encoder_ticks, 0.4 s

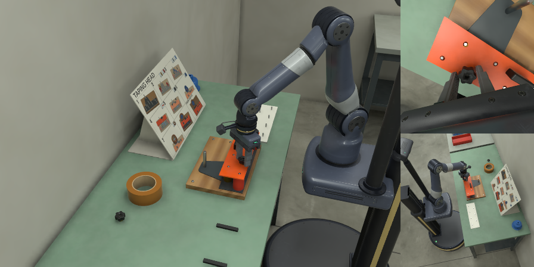R joints -36 25 99 1 55 168, 374 233 103, 1 1 -100, 75 -67 0, 36. Torso joints 502. Base. Camera 167 1325 997, 26 -77 -58, -95 -31 -1
1636,2330,3176,2054,2677,3957,36,502,0,0,2048

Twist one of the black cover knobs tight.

1639,2333,3172,2056,2683,3554,36,502,0,0,2048
